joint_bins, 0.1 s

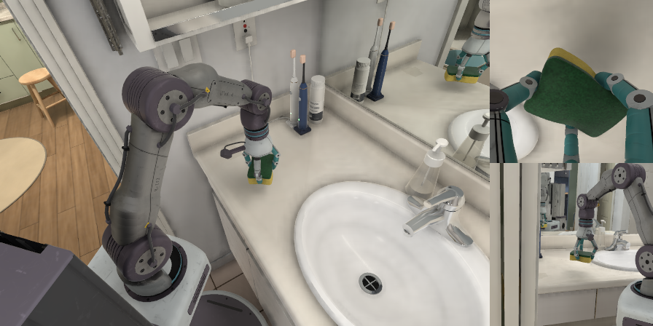R joints 27 25 100 55 -35, 377 -164 890, 0 0 -100, 99 14 0, 55, tips 0 -37 124, 29 16 125, -28 16 124. Torso joints 513. Camera -135 -347 1446, 66 29 -69, 29 -95 -12

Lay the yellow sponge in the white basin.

139 130 123 130 131 84 128 128 128 128 128 128 128 128 128 128
